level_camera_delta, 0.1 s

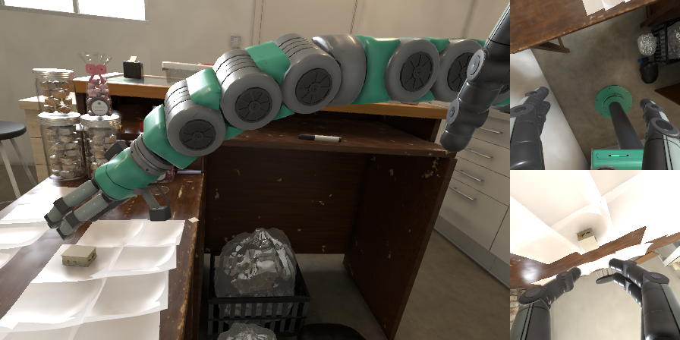R -241 247 383, -70 71 2, -23 -21 -95, 42, tips 0 -29 146, 12 28 146, -12 33 147. L 135 36 137, 0 100 0, 24 0 97, 126, tips 0 75 145, 12 -74 147, -12 -74 147. Camera 323, 3 35 94, 100 -9 0

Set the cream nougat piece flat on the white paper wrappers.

R522471503500500499498t500499501i500501501m500495500 L500500500
